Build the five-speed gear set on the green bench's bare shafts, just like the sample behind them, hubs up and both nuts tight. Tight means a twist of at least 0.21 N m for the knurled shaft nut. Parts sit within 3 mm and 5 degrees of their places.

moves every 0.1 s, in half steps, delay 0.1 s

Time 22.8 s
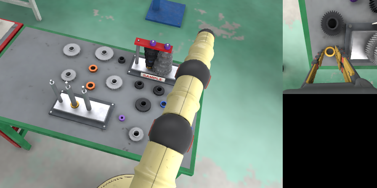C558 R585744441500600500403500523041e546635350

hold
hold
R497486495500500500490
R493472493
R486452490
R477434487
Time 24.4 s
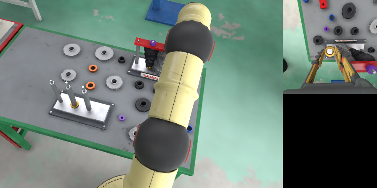C558 R551699425501600501403501524040e525582333

R401480451
R401480451
R401482451
R401480451
R403482450499502503500
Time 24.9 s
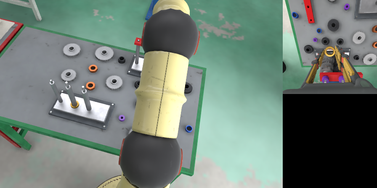C558 R526695414501600500403501524040e514572324

R404480452
R401480451
R401480451
R401480451
R402482453498502501500
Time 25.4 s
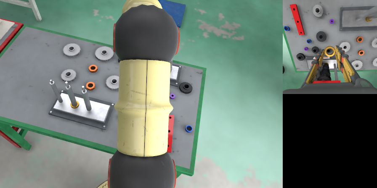C558 R499690401500600501403500525040e501563314

R402482453
R401482451
R401480451
R402480453
R404482452
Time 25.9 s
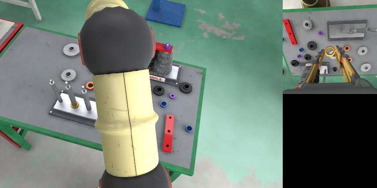C558 R471686388501600500403501526040e490557304

R406484455
R418484461
R434488467
R455492477501502502500
R473494485
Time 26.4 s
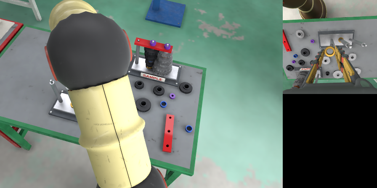C558 R449683378501600500403500526040e482555298

hold
hold
R502496499
hold
hold
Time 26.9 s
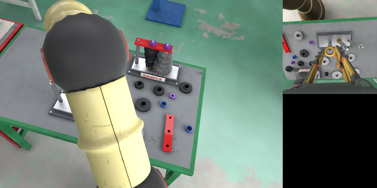C558 R446683377500600500404500527040e481555297

hold
hold
R503494498
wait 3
R503506498
R503516498
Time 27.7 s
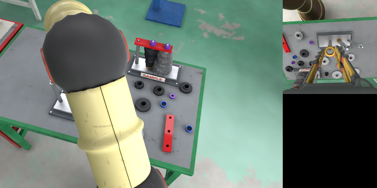C558 R446683377500600500404500527040e481555296

R503532498
R502546499
R502556499497500499500
R503558498494500502500
R503558498489500505500
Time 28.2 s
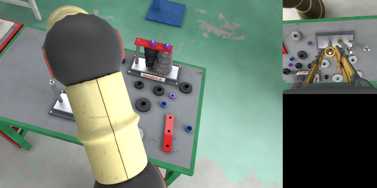C558 R447696377500600498404501527040e478561304

R503556498483500507500
R503554501476500507500
R504556499473500506500
R504558499473500506500
R504558499476500507500
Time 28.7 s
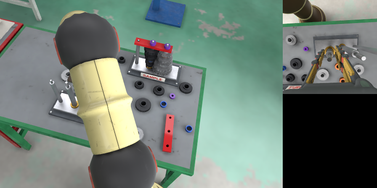C558 R447710378495598481404500527041e477571318

R503564498485500506500
R504568495492500503500
R504566495
R504558495502500499500
R504538495
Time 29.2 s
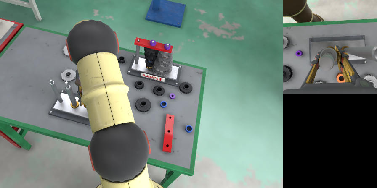C558 R447728379491594468404500527041e476587332

R504520495502500499515
hold
hold
R504496495
hold
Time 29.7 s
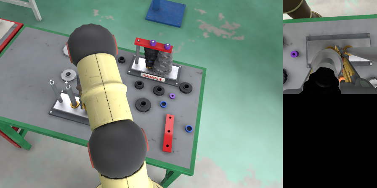C558 R447735379491595469404500527044e475590333

hold
R499496498
hold
hold
hold
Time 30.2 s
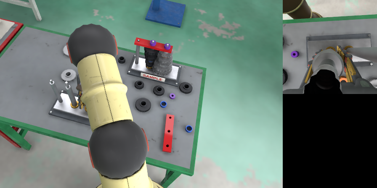C558 R447735379492595469404500527056e475590333

R501486497
R501472497
R502454499
R502438496
R501416497
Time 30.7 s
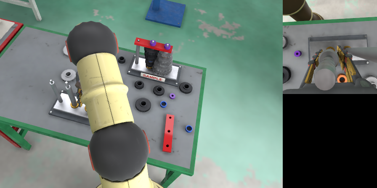C558 R447728379491595469404500527056e475587331

R502398499
R502388499
R502388499
R502390499
R502396499
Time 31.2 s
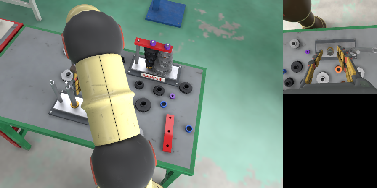C558 R447697379491595469404500527056e479569319

R502410499
R501426497
R501448497
R501468497
R501484497
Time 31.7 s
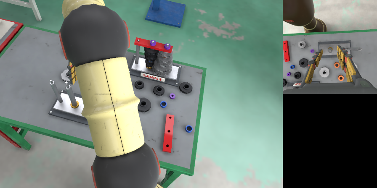C558 R447681379491595469404500527056e481563313

hold
hold
hold
hold
B500504500
B500511500
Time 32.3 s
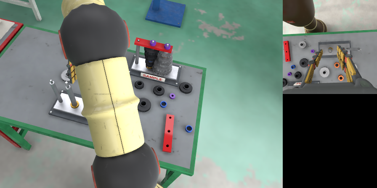C558 R447680379491595469404500527056e481563313

R499498498 B499518500
B499525500
B499532500
B498539500
B498544500
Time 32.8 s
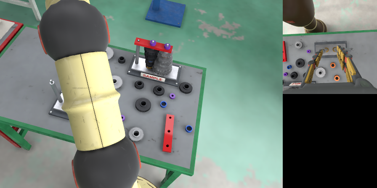C558 R436680382491595468404500527056e470563316

B498548500
B498551500
B498554500
B498555501
B498555501
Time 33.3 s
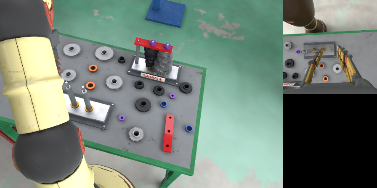C558 R411680388491595469404500527056e445563322

B498554500
B498552500
B498548500
B498544500
B498539500
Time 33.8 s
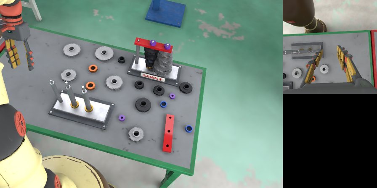C558 R380680396492595469404500527056e413563331

B499533500
B499527500
B499520500
B500512500
hold
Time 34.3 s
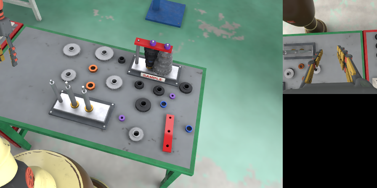C558 R366680400492595468404500527056e401562334

hold
hold
hold
hold
hold
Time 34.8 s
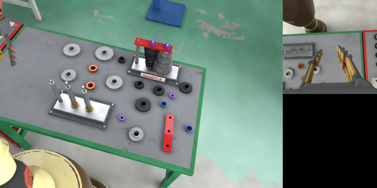C558 R366680400491595469404500527056e400563334

hold
hold
R510500500
R518504505503500501497
R531510513503500501507
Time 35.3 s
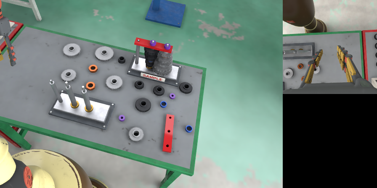C558 R366680401491595469404500527056e400563335

R545516520504500499500
R561524529
R574528537506502498500
R583534540508502497515
R589534541508500497500
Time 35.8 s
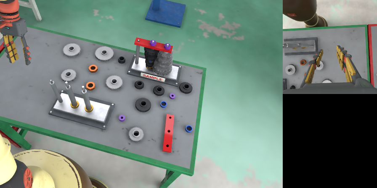C558 R382687409491596472404499528054e407567341

R590534543508500497497
R588536544509502496500
R589536546509502496500
R591536545508500497500
R591536545509500499500
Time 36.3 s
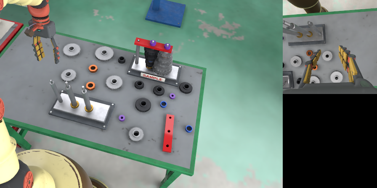C558 R404697420493597478404500529067e415572347

R590536543509502496500
R588534544509502496500
R588534547509500496500
R589536546509500496500
R591536545509502496500
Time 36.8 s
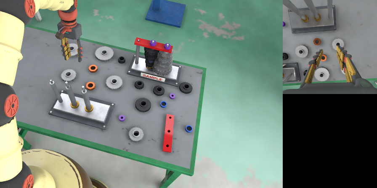C558 R429708433495599484404500530053e426582356

R591536545508502497500
R589536546508500497500
R589536546509500496500
R589536546511502498500
R588536544511502498500
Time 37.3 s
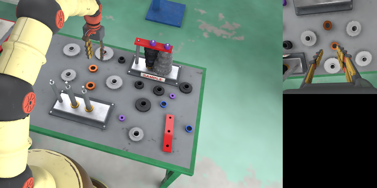C558 R454719446497599490405500531053e438595364

R588536544509500496500
R585534544509500496500
R577532539508502497500
R564524534508502497500
R549518525
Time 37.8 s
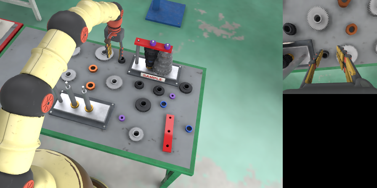C558 R477729458498600497405499532053e450612370

R533510516505500497500
R521504510
R509500503
hold
hold
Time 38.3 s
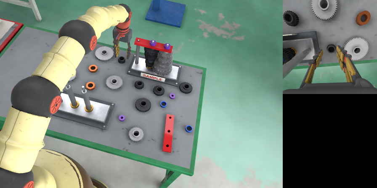C558 R486733463500600500405500532053e455620371

hold
hold
hold
R498496497
hold
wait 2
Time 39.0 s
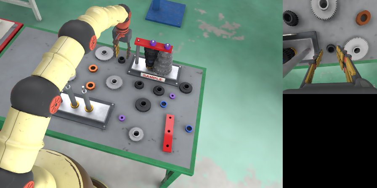C558 R485733463500600500405500532053e454620371

R499502498
R496508501
R494520502
R496528501
R498534497
R499530498
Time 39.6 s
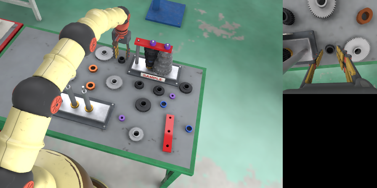C558 R484739464500600500405500532053e454625373

R499522496
R499512496
R501502497
hold
hold
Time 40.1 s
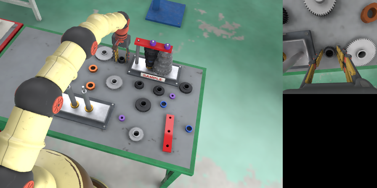C558 R484744464500600500405500532053e454628373

R501496497501500502476
hold
hold
R499498496
hold
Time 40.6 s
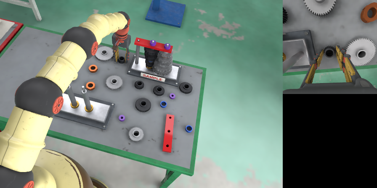C558 R484744464499600500405499532045e454628373

hold
hold
hold
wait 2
R498488494
R496478491
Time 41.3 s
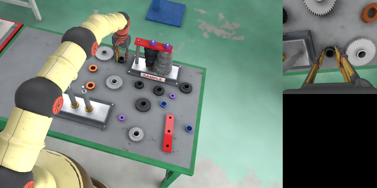C558 R484744464499600500405499532038e454627373

R490464482
R483454468
R475442456500498500500
R466434446
R458432434
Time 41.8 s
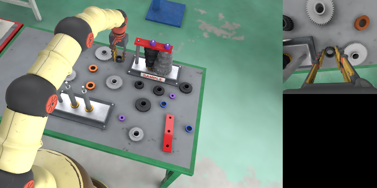C558 R480735458500600501405499532038e452613369

R451432424497498499500
R449432421
R449434421
R452434422497498502500
R452434422
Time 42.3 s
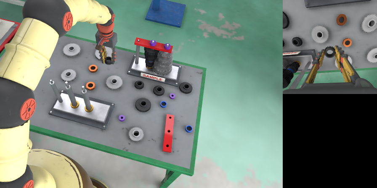C558 R467718439501600501405500531038e443587355

R450434420498498501500
R450434420498498501500
R450432420
R450432423
R450434423497498502500
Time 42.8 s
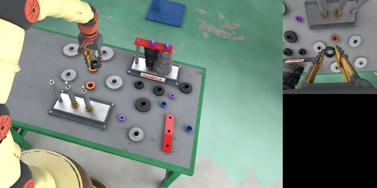C558 R453701417500600502404500529038e434566336

R452434422
R450438420497498499500
R450442420
R452456426498498501500
R458472434
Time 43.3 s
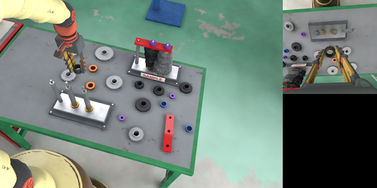C558 R438685396501600501404501528038e426552313

R468486447
R475496459
R484504472
R492506484
R496502491
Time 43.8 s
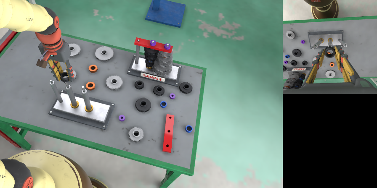C558 R430682383500600501404500527038e423547302

hold
R502494496500498500500
hold
hold
hold
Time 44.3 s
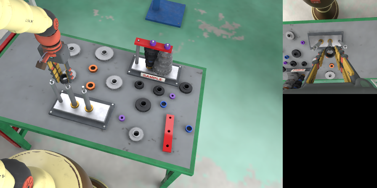C558 R429683383500600500403500526038e422547301

hold
R502498499
hold
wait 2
R502506496
R502520496
